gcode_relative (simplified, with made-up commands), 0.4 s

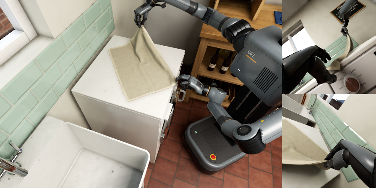R 402 -686 172, 20 1 -98, 98 0 20, 0, tips 16 35 125, 24 50 125, 6 47 125, -14 43 56. L 335 -244 13, 52 -64 -56, -36 43 -83, 53, tips 17 -12 124, 27 -81 125, 6 -81 124, -13 -40 67. Camera 832 294 825, -24 -56 -80, -91 42 -2

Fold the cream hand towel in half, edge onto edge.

T2 G91 G1 X10.9 Y-25.4 Z-7.2
